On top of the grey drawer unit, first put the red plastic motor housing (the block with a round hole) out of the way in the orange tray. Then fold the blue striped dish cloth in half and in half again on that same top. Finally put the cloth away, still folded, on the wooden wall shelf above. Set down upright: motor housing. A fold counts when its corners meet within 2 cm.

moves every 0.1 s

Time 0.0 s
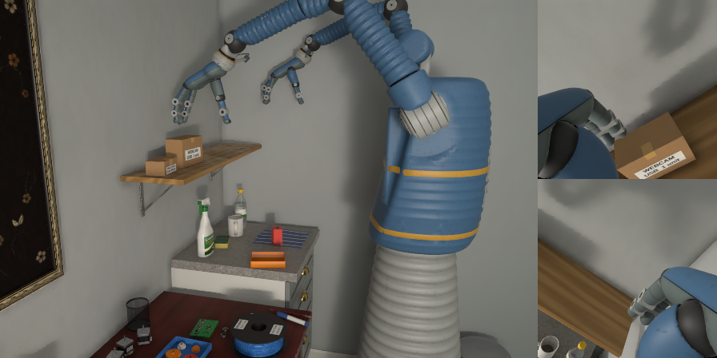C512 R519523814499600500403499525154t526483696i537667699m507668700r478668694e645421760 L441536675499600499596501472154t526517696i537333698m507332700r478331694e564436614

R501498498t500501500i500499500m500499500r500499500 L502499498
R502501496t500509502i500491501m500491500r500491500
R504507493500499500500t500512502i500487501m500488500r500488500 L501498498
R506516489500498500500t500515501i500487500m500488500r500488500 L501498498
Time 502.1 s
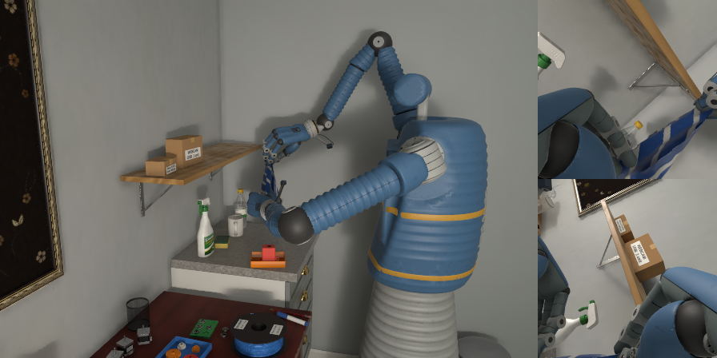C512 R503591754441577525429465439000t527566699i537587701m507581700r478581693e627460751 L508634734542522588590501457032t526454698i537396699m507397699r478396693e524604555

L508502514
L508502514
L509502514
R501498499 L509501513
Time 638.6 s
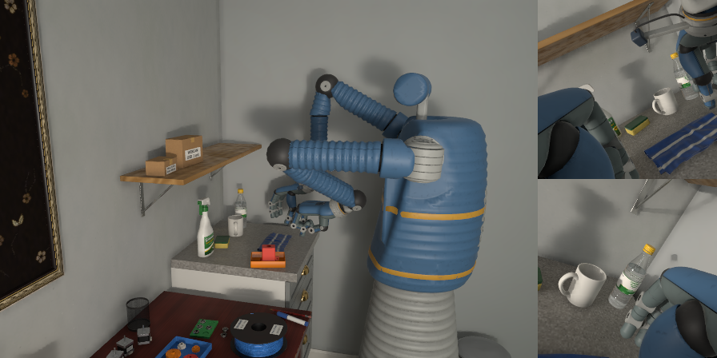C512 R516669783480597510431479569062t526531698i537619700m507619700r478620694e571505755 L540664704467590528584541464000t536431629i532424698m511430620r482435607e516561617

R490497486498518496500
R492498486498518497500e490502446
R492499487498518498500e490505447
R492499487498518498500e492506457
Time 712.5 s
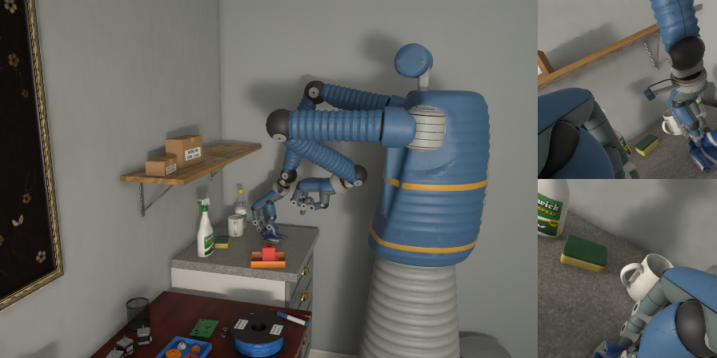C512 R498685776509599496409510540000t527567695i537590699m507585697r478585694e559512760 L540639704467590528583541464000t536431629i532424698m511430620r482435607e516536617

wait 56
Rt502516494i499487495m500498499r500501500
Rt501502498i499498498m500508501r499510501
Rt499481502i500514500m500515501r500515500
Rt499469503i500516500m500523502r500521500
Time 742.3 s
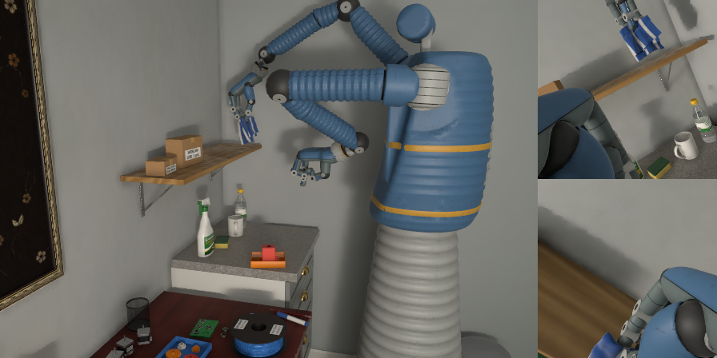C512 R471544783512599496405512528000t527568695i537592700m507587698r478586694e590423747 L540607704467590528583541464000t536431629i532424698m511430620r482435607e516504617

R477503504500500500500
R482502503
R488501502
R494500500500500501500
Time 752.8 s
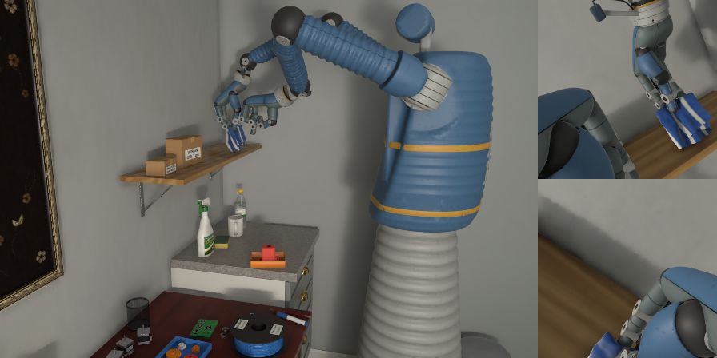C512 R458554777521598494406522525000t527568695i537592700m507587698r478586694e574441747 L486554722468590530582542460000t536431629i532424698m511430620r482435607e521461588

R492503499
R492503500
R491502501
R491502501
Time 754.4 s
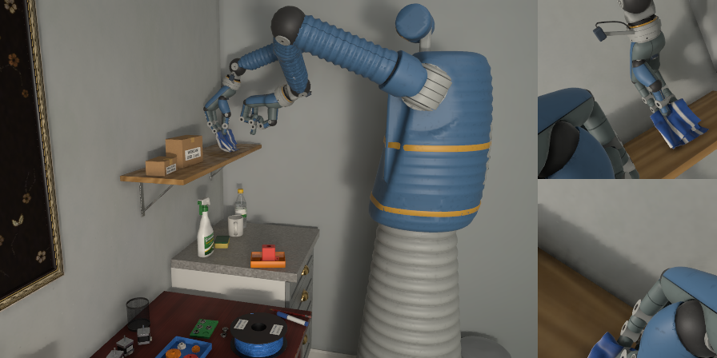C512 R445560780521598494406522525000t527568695i537592700m507587698r478586694e565456750 L486554722468590530582542460000t536431629i532424698m511430620r482435607e521460588

hold
hold
hold
hold
R503499498
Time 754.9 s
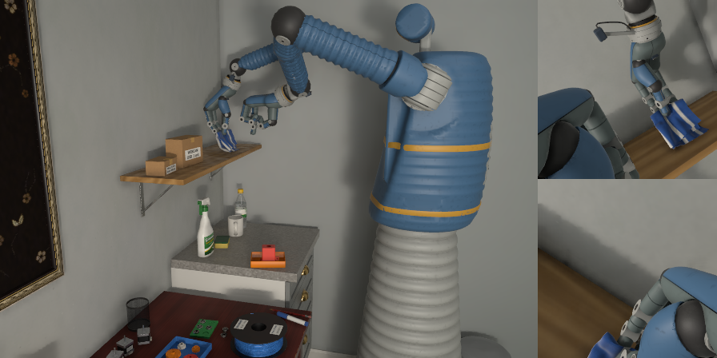C512 R445560780521598494406521525000t527568695i537592700m507587698r478586694e565456750 L486554722468590530582542460000t536431629i532424698m511430620r482435607e521460588

hold
hold
hold
L503499503499501502500
L505500508499501504500
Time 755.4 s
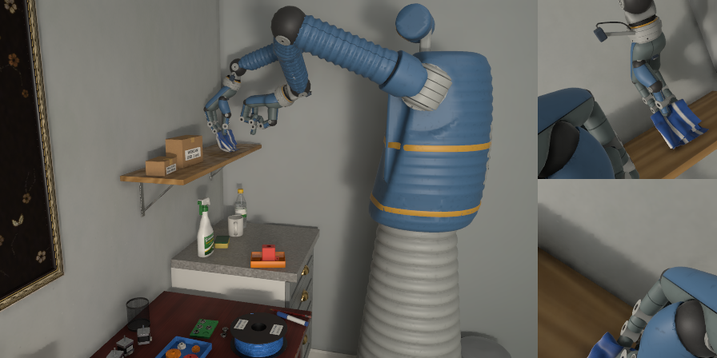C512 R445560780521598494406521525000t527568695i537592700m507587698r478586694e565455750 L486554722468590530581542460000t536431629i532424698m511430620r482435607e521460588

L508502516498501508500
L510504523498501511500e499510537
L512506529497502514500e500512547
L512507534496502515500e502514553
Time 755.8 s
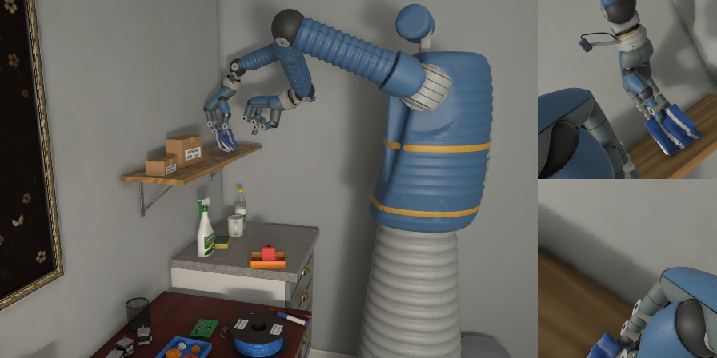C512 R445560780521598494406521525000t527568695i537592700m507587698r478586694e565456749 L487555728461587528577548458000t536431629i532424698m511430620r482435607e522461599

L512508535496502516500e505514557
L512508535496502517500e507515557
L512509533496502517500e509517555
L511508532496503517500
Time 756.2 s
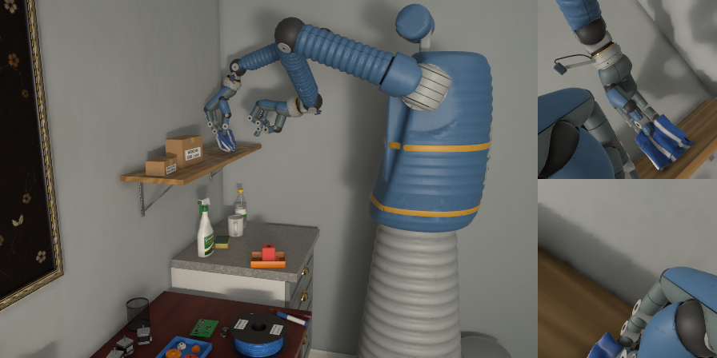C512 R445560780521598494406521525000t527568695i537592700m507587698r478586694e565455749 L490558741444579525564561453000t536431629i532424698m511430620r482435607e524465618

L510508530496503517500
L509509530496503517500
L508509529497502516500
L507509529497502514500
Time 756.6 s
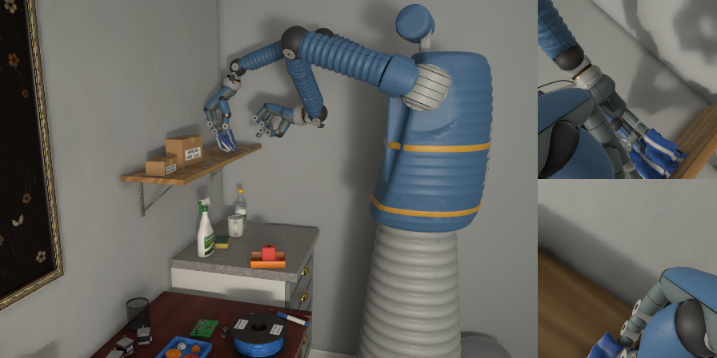C512 R445560780521598494406521525000t527568695i537592700m507587698r478586694e565456749 L491561752430568523550569448000t536431629i532424698m511430620r482435607e530469635

L504509530498501510500e511525536
L501508532499501505500
L495508534e504530521
L490508534e498538513
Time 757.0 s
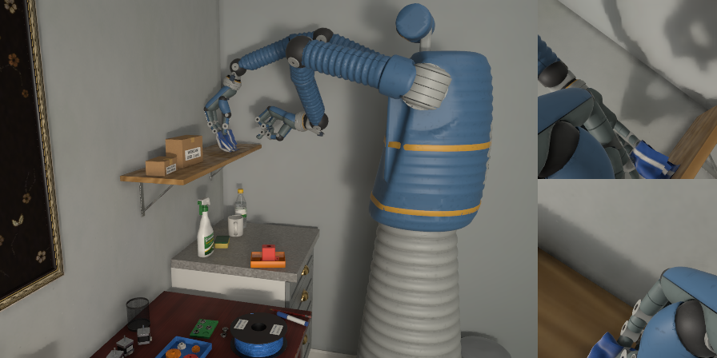C512 R445560780521598494406521525000t527568695i537592700m507587698r478586694e565455749 L491564764424562521543572446000t536431629i532424698m511430620r482435607e534476647

L485508534e497541511
L482508533e495545509
L479509530e496545508
R503498498500500499500 L478511526e498542508
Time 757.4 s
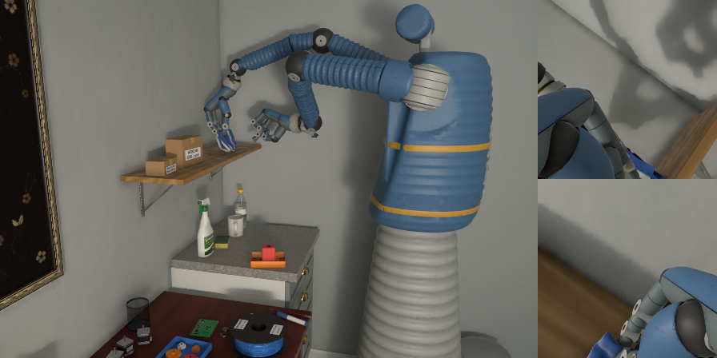C512 R445560780521598494406521525000t527568695i537592700m507587698r478586694e565455749 L486567774425562520544571445000t536431629i532424698m511430620r482435607e534488651

L477512521e500537507
L476513516e499537504
R502497497 L476513511e497539500
L478514507e497537499
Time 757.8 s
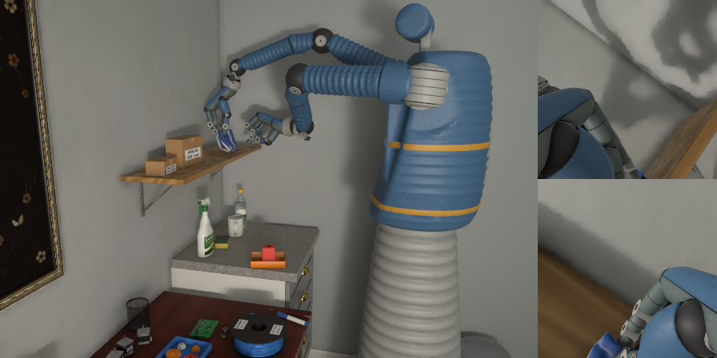C512 R445560780521598494406522525000t527568695i537592700m507587698r478586694e565455749 L477572783425562520544571445000t536431629i532424698m511430620r482435607e534499653

L481513503
L486509501
L492504499
hold
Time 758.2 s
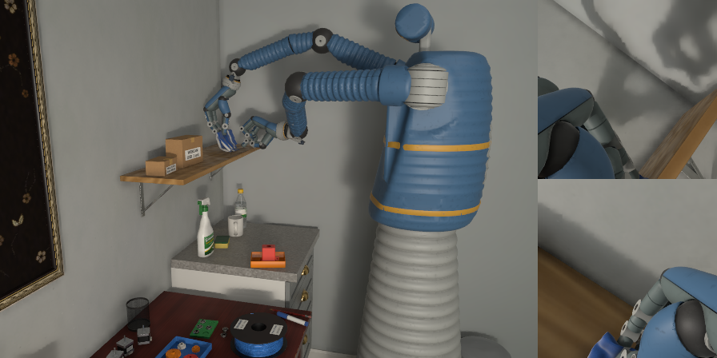C512 R445560780521598494406522525000t527568695i537592700m507587698r478586694e565455749 L471577785425562522543572446000t536431629i532424698m511430620r482435607e534505653

L500499497
hold
hold
hold
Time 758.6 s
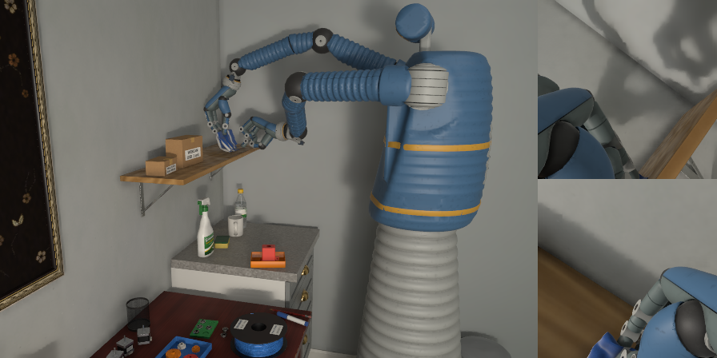C512 R445560780521597494406522525000t527568695i537592700m507587698r478586694e565456749 L471577785425562522543572446000t536431629i532424698m511430620r482435607e533505653

hold
L501499498
R502498498 L500500499
L499501499
L498501499
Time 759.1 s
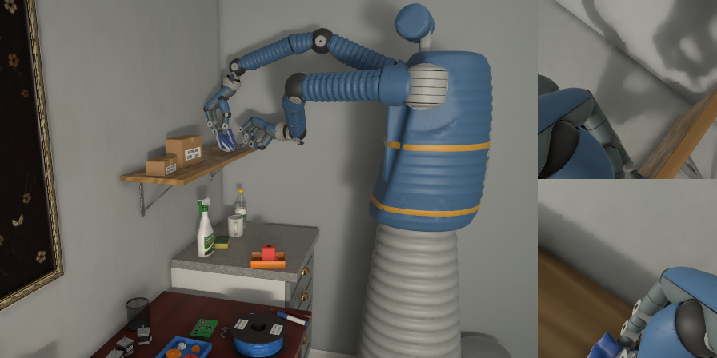C512 R445560780521597494406522525000t527568695i537592700m507587698r478586694e565456749 L471578785425562522543572446000t536431629i532424698m511430620r482435607e533506653

L498501499
hold
L499500499
L499500499
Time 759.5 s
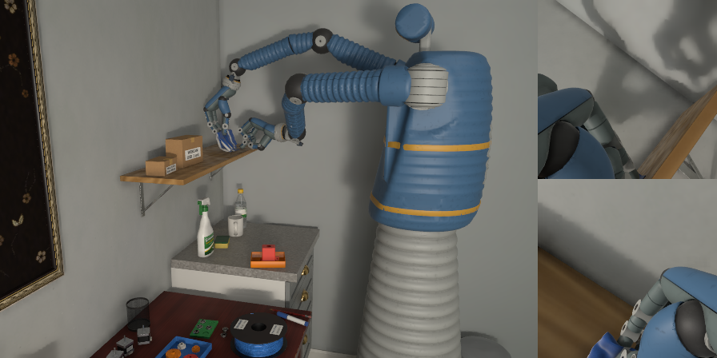C512 R445560780521597494406522525000t527568695i537592700m507587698r478586694e565456749 L470578786425562522543572446000t536431629i532424698m511430620r482435607e534506653

L499501499
L500501498
L501501498
hold
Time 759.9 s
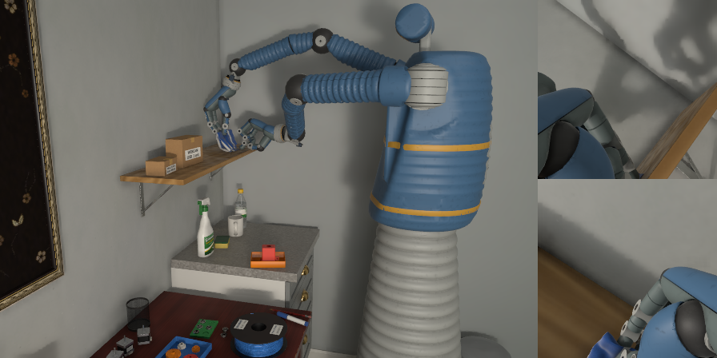C512 R445560780521597494406522525000t527568695i537592700m507587698r478586694e565456749 L469580786425562522543572446000t536431629i532424698m511430620r482435607e534507654

L502500498
L502501499
hold
hold
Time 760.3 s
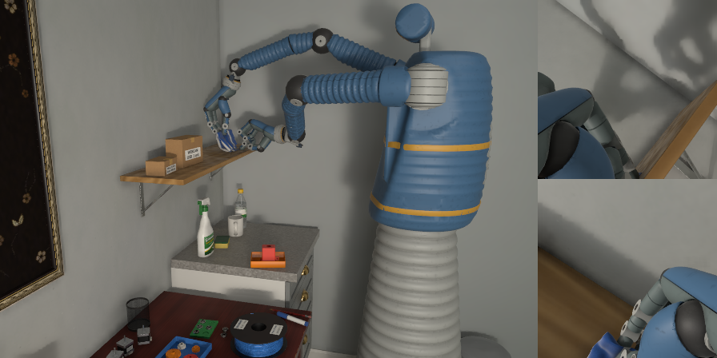C512 R445560780521597494406522525000t527568695i537592700m507587698r478586694e565456749 L469580786425562522543572446000t536431629i532424698m511430620r482435607e534508654

R503498497 L501498498i500498501
hold
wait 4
Li499500500
L500498498
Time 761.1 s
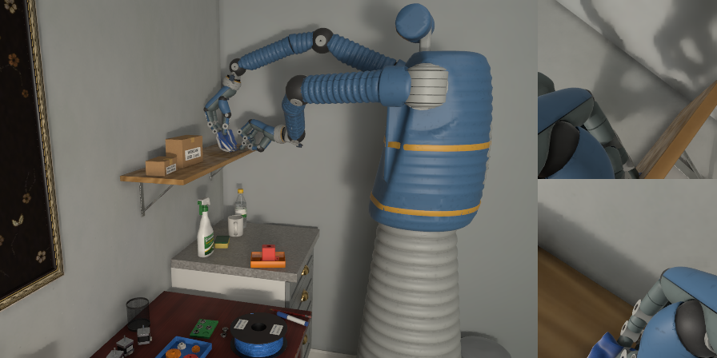C512 R445560780521597494406522525000t527568695i537592700m507587698r478586694e565455749 L469580786425562522543572446000t537430629i532423699m511430620r482435607e534508654

L499498499
L498498499
R502498498 L497498499
L497498499
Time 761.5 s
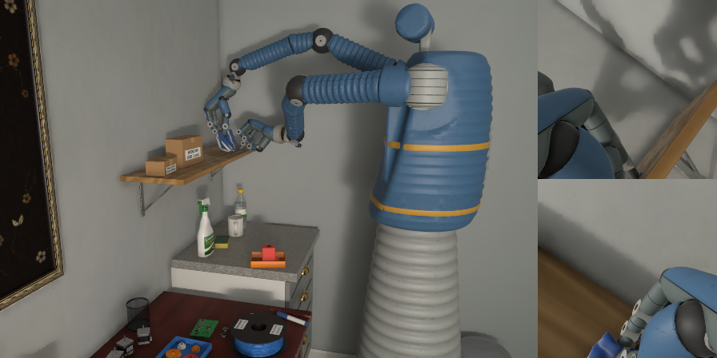C512 R445560780521598494406522525000t527568695i537592700m507587698r478586694e565455749 L468580786425562522543572446000t537430629i531422699m511430620r482435607e534508654

L497498499i500501500
L497498499
L497498499
L497498499i500501500
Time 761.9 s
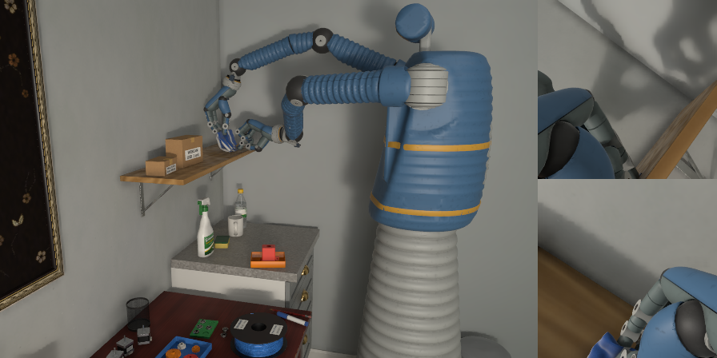C512 R445560780521598494406522525000t527568695i537592700m507587698r478586694e565455749 L467580787425562522543572446000t537430629i532423698m511430620r482435607e534508654

L498498499i500502499
L498498498i500502499
L499498498i500501500
L499498498i500499500
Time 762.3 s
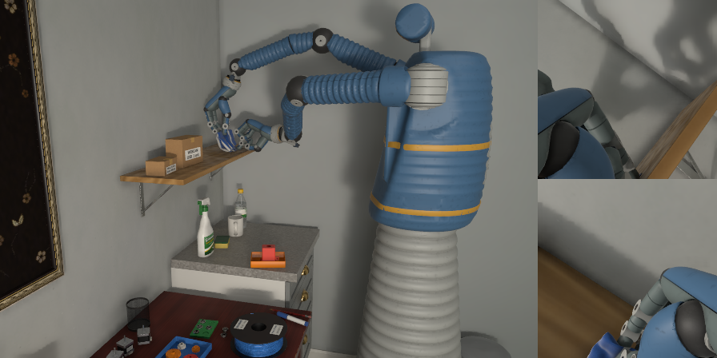C512 R445560780521597494406522525000t527568695i537592700m507587698r478586694e565455749 L466580787425562522543572446000t536430629i532424698m511430620r482435607e534508655

hold
Li500501500
Li499498501
hold
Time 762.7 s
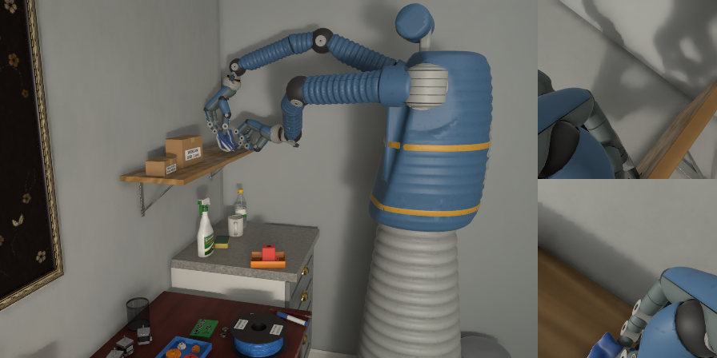C512 R445560780521597494406522525000t527568695i537592700m507587698r478586694e565455749 L465580787425562522543572446000t537430629i531422699m511430620r482435607e534509655

Li500502500
Li500502499
hold
Li500501500
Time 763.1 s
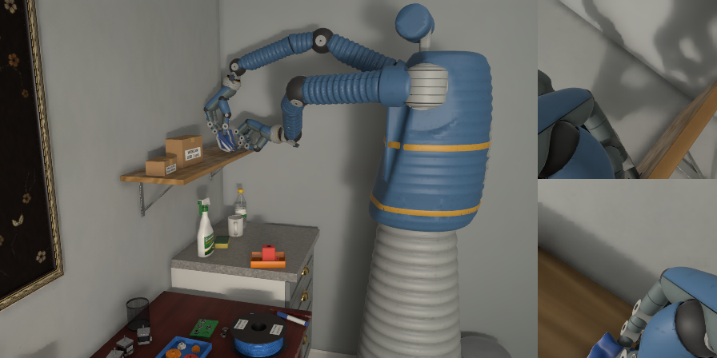C512 R445560780521597494406522525000t527568695i537592700m507587698r478586694e565455749 L465580787425562522543572446000t537430629i532423698m511430620r482435607e534509655

L502497497
Li500503499
Li500501500
Li500499500
hold
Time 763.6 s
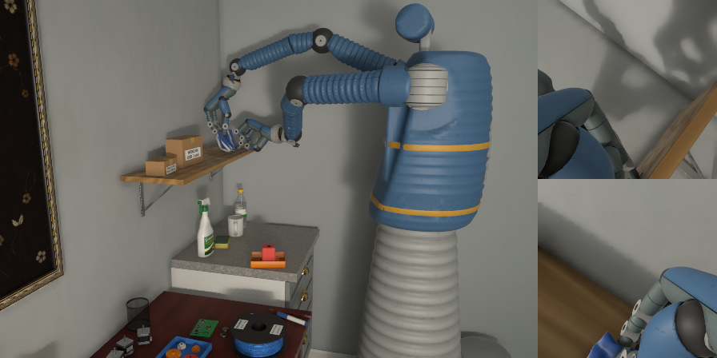C512 R445560780521597494406522525000t527568695i537592700m507587698r478586694e565455749 L465580787425562522543572446000t537430629i532424698m511430620r482435607e534508654

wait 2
R502499498
R501500498500500501500
R500501498
R499502498501500502500
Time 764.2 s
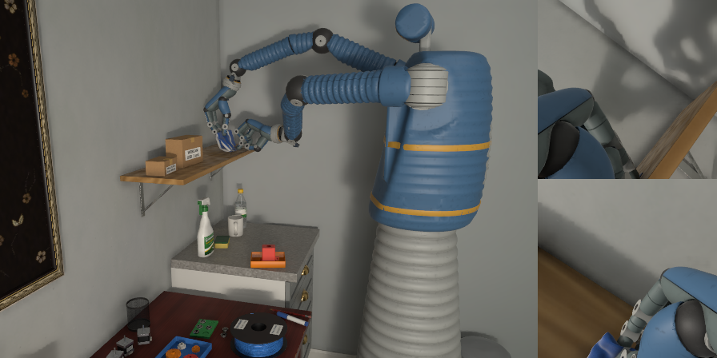C512 R445560780521598494406522525000t527568695i537592700m507587698r478586694e565456749 L465580787425562522543572446000t536431629i532424698m511430620r482435607e534508654

R499503498501500503500
R499503498501500503500
R499503498501500504500
R499503499 Li500498501
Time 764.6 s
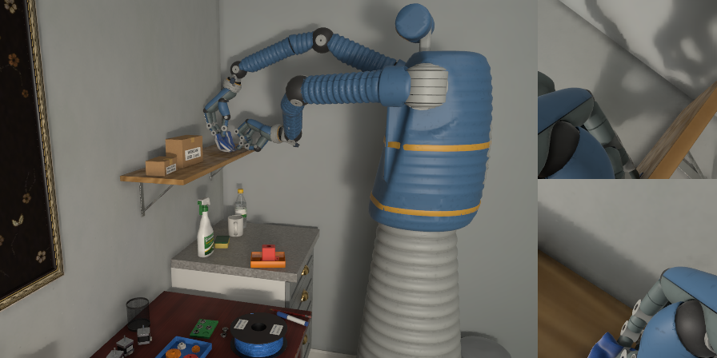C512 R444562780517598495405518525000t527568695i537592700m507587698r478586694e565455749 L465580787425562522543572446000t536431629i532424698m511430620r482435607e534508654

R499504499501500503500
R499504499501500503500 Li500499500
R499504499501500503500
R500503499501500503500
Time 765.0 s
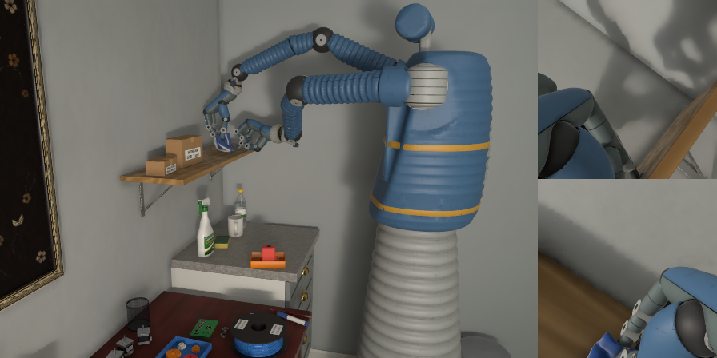C512 R443565781514599496404515525000t527568695i537592700m507587698r478586694e565455749 L465580787425562522543572446000t536431629i532424698m511430620r482435607e534508654

R500502499
R500500499500500502500 Li499498501
hold
R502499498500500501500 Li500499500
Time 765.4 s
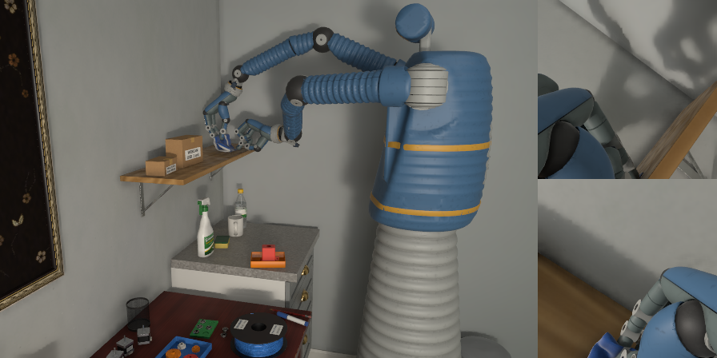C512 R442565781513599496404513525000t527568695i537592700m507587698r478586694e565454749 L465580787425562522543572446000t536430629i532423698m511430620r482435607e534508654

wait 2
Li499498501
hold
Li500499500
R501498498
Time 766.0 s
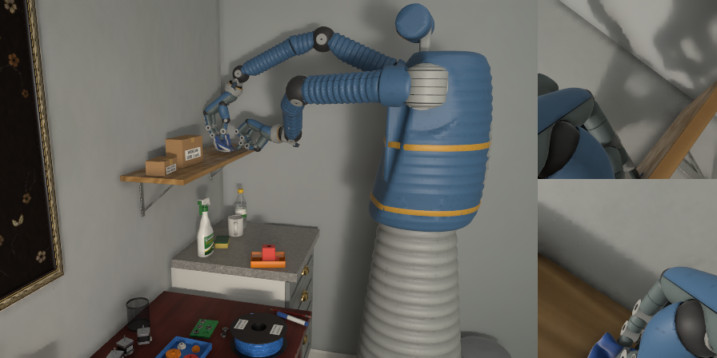C512 R442565781512599496404513525000t527568695i537592700m507587698r478586694e565454749 L465580787425562522543572446000t536430629i532423698m511430620r482435607e534508654

R501499498
R501500499500500501500
R501501499 Li499498501
R500502499501500502500
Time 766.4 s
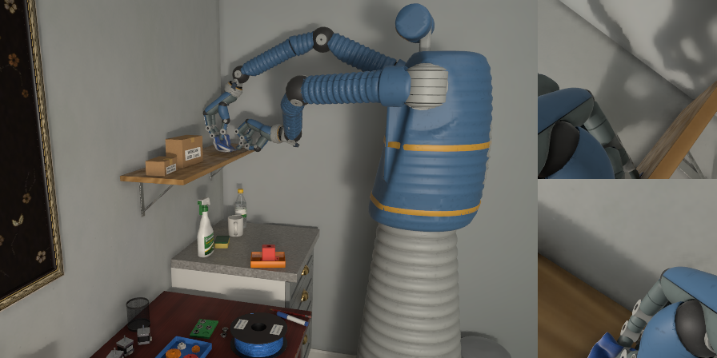C512 R442566781512599496404512525000t527568695i537592700m507587698r478586694e565454749 L465580787425562522543572446000t536431629i532424698m511430620r482435607e534508654

R500502498
R499503498501500502500 Li500499500
R500503498501500502500 Li500501500
R500503498501500502500 Li500499500
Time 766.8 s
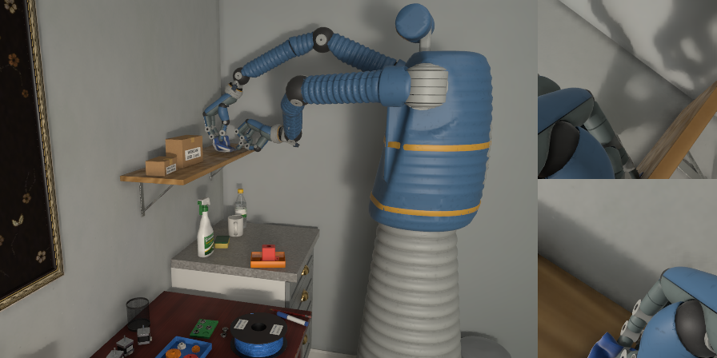C512 R441568781510599497404510525000t527568695i537592700m507587698r478586694e565455749 L465580787425562522543572446000t536430629i532424698m511430620r482435607e534508654

R500504499501500502500 Li500499500
R500503499501500502500
R500504499501500502500 Li500501500
R499503499 Li500502500
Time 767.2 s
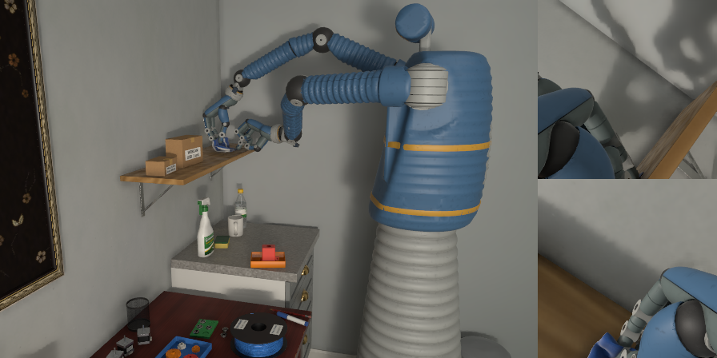C512 R440570782508600498404508525000t527568695i537592700m507587698r478586694e565455749 L465580787425562522543572446000t537430629i532423698m511430620r482435607e534508654

R499503499500500502500 Li500501500
R500502499500500502500
R501501499
R501500498
